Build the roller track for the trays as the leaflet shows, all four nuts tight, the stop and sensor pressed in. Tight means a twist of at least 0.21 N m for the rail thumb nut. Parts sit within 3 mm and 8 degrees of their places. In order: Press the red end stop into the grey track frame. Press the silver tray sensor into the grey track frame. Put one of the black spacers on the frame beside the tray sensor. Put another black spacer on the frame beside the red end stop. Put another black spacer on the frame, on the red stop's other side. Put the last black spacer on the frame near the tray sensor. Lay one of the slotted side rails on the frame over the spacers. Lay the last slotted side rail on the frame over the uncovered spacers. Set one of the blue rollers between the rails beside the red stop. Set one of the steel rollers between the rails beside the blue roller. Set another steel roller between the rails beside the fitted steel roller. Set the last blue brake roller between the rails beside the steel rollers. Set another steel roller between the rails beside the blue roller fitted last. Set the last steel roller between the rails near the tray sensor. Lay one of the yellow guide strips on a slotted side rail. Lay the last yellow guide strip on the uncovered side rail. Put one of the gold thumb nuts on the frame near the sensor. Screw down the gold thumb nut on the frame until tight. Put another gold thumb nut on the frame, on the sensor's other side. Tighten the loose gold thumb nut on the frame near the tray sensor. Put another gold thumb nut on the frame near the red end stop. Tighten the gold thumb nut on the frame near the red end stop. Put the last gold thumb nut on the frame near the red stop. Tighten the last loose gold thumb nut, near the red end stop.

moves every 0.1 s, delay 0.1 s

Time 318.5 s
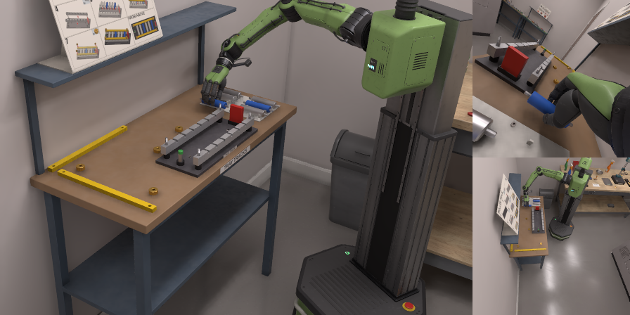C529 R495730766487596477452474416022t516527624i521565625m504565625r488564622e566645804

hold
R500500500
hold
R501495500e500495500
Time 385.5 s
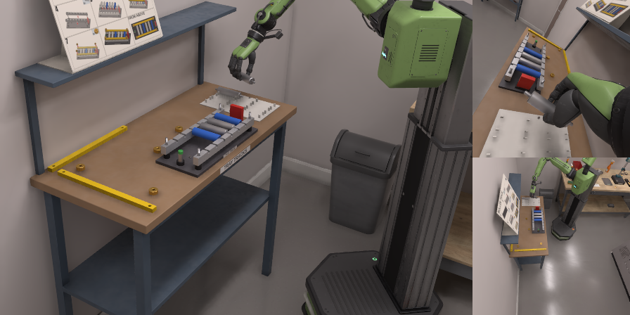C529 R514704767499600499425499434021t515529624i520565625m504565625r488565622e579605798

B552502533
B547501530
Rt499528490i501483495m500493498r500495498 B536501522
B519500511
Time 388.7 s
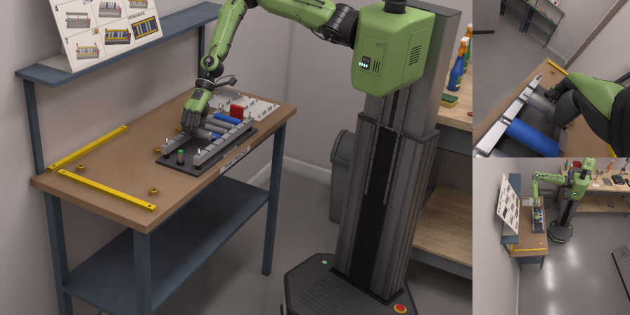C529 R484720683499600492453492412021t515528624i522565626m503565625r488565622e520621752

R501502500503501500500
R501501500
hold
hold
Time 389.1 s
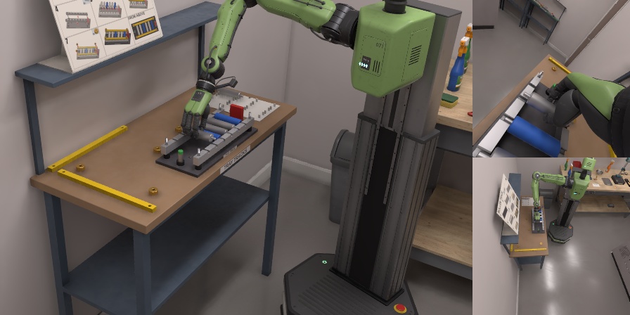C529 R484721684499600495452495412021t515528624i522565626m503565625r488565622e519620750

hold
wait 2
R500502500503501498500
R499505499507502497500
R499508498509501497500
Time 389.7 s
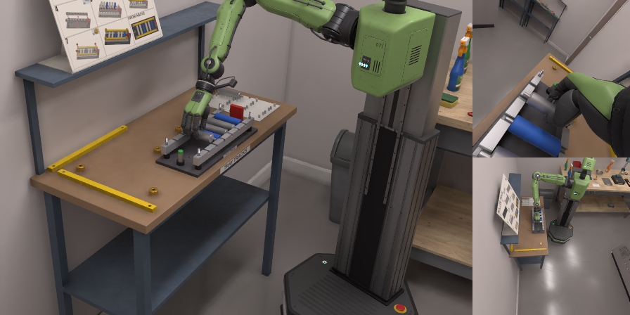C529 R484722684501600499451500413021t515528624i522565626m503565625r488565622e517617745

R499509497509501497500
R500508498508501497500
R500507499506500497500t503528489m501493497r500495498
R500506499504500498500
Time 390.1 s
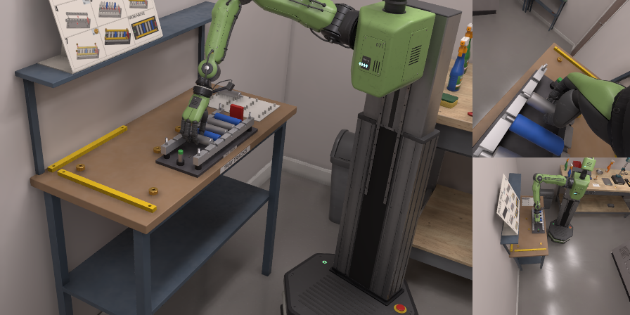C529 R484726684507599511451512414021t515528624i522565626m504565625r488565621e513613733

R500504499503500499500
hold
R500500500
hold
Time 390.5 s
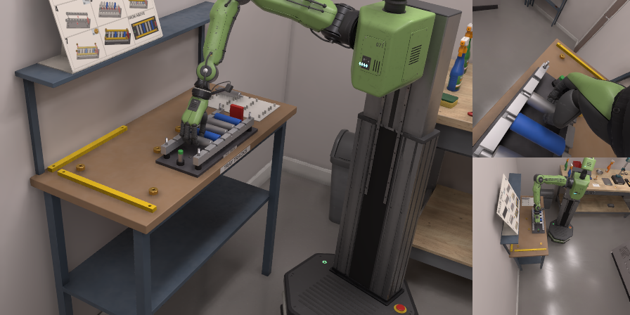C529 R484727684508599513451515414021t515528624i522565626m504565625r488565621e512613730

hold
Rt501522493i499488496m500495498r500497499
Rt500507498i499496499m500498499r500499500
R500500499t500499500i500501500m500501500r500501500
Rt500498500i500502500m500502500r500502500
Rt500497500i501503500m500503500r500503500
Rt500497500i500504500m500504500r500504500
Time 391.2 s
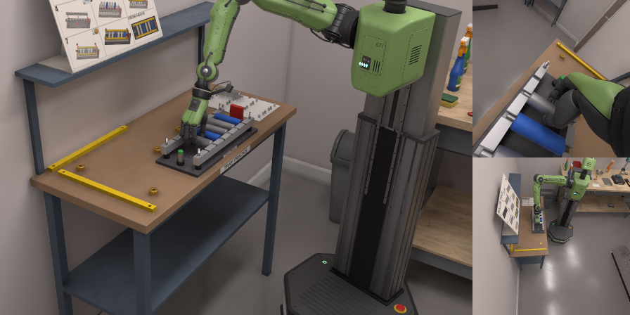C529 R484727684508599513451515414026t515526624i522567626m504567625r487567621e512613730

Rt500497500i500504500m500503500
Ri499502500r500502500
R500499500
R500493500497496498500
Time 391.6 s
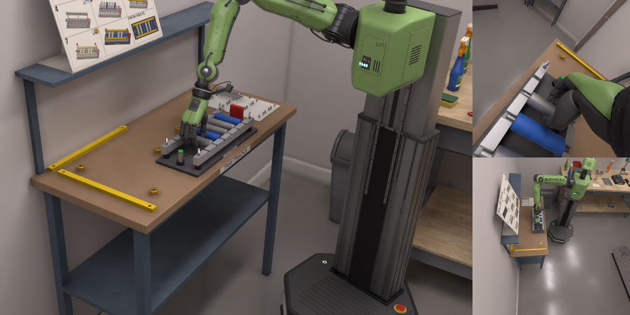C529 R484727684508599513451515414033t515523624i522571626m504571625r487571621e512613730

R498486502493492496500
R490480509489490496500
R481478518487490496500
R475482530487493498500
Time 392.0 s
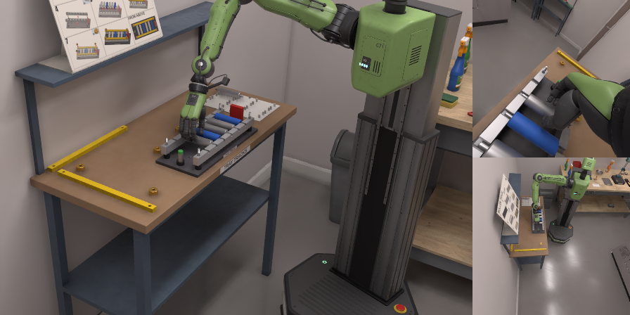C529 R481720686511599502462506408033t515523624i521571626m504571625r487571621e516616743

R473490541488495501500
R478501548491496503500
R486509552494496503500
R494514552497495503500
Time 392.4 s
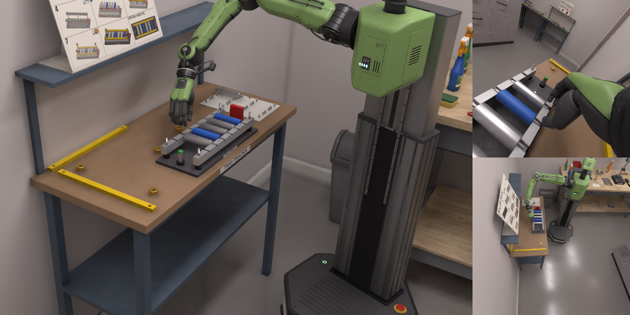C529 R472718704509599487469490405033t515523624i521571626m504571625r487571621e522627757

R500517552499495503500
R506516551499494502500
R511514551498493502500
R515512551497492502500
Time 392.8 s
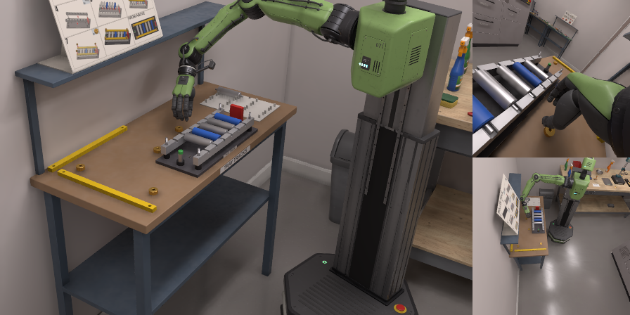C529 R474724726506599484478486403033t515522624i521571626m504571625r487571621e528636765

R519509552496492502500
R521506551496492502500
R523504550496493502500
R524501549496494503500
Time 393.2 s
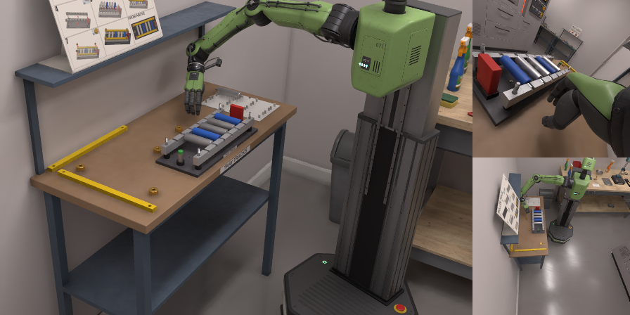C529 R483728748504598479490479403033t515522624i521571626m504571625r487571621e535643771

R523499546496495504500
R520498538497496503500
R516498528498497503500
R509499515
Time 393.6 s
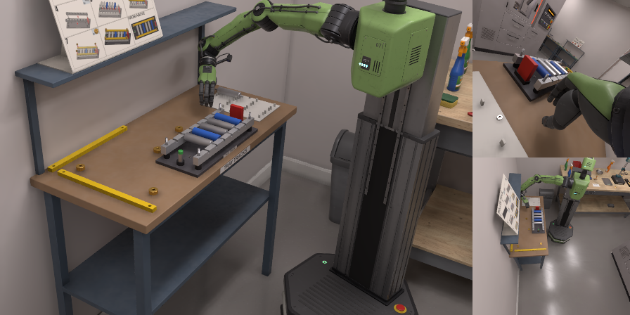C529 R492728765501596473498473404033t515522624i521571626m504571625r487571621e541648775

R504500504
hold
hold
R500499499500500500500
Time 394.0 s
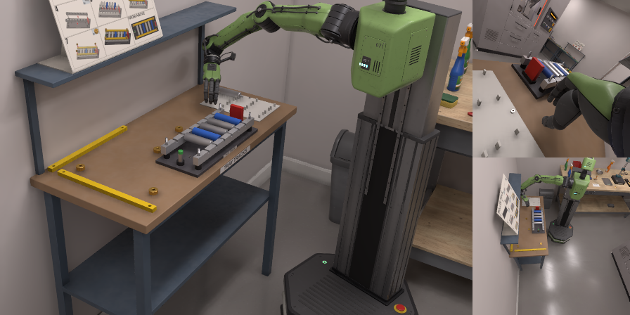C529 R494728768500596473499473404033t515522624i521571626m504571625r487571621e541648776

R500495499e500496500
R500490499e500490500
R500488499e500488500
R501493500
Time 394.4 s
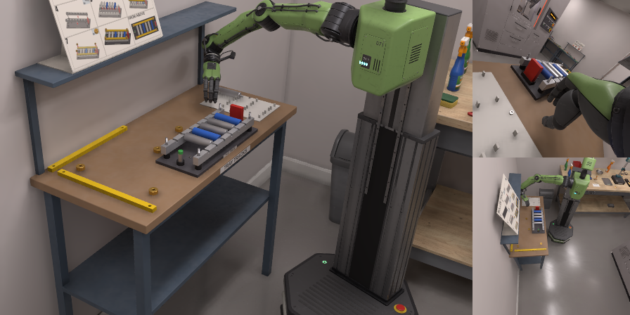C529 R494725768500596473499473404033t515522624i521571626m504571625r487571621e541645776

hold
R500500500
hold
hold
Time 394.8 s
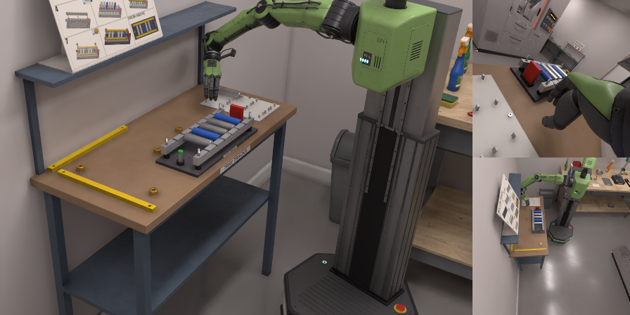C529 R494724768500596472499472404033t515522624i521571626m504571625r487571621e541644776

R503501515502505500500
R505503532504510499500
R509504544505514498500
R512503550506516498500
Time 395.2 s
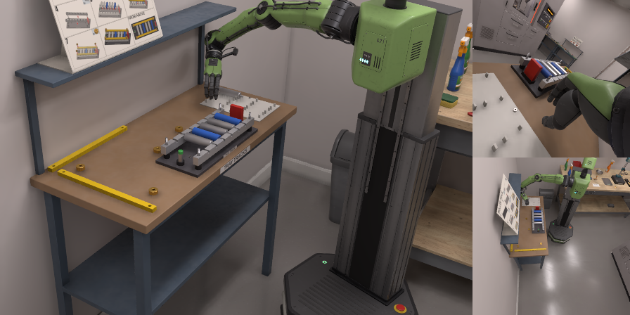C529 R496725776499597476490476403033t515522624i521571626m504571625r487571621e544647778

R514500552507517498500
R516497551507516498500
R517496545505516499500
R516497537503515499500
